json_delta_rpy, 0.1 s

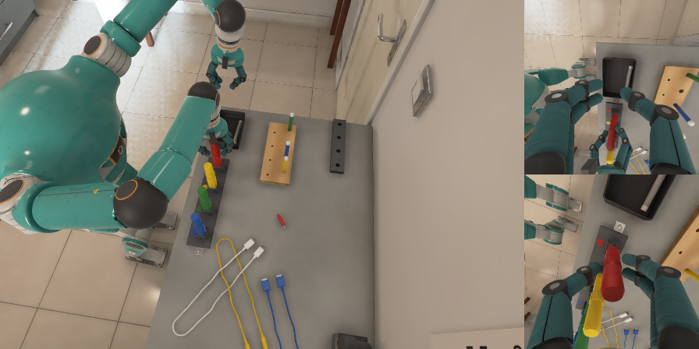R 435 59 115, 0 0 -100, 91 42 0, 29, tips 0 -24 145, 12 22 146, -12 23 146. L 434 249 195, -13 0 -99, 99 0 -13, 24, tips 0 21 145, 12 -20 146, -12 -20 147. Base. Camera 639 -433 948, -6 46 -89, 99 15 2

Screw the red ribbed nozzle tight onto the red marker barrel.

{"right": {"position": {"x": 0.4, "y": 0.0, "z": -0.1}, "rotation": {"roll": 0.1, "pitch": -0.1, "yaw": 12.0}, "grip": 0.24}}
